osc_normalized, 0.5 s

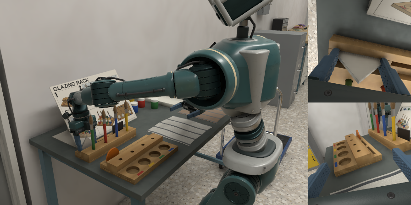R 329 -112 118, 25 96 -9, 97 -25 0, 110. L 562 275 40, -14 0 -99, 1 -100 0, 69. Base. Camera -287 925 614, 56 -75 -35, -80 -60 -1

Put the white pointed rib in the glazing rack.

[0.000, 0.000, 0.000, 0.000, 0.000, 0.000, -1.00, 0.002, -0.006, 0.164, 0.000, 0.000, 0.000, -0.09, 0.000, 0.000, 0.000]
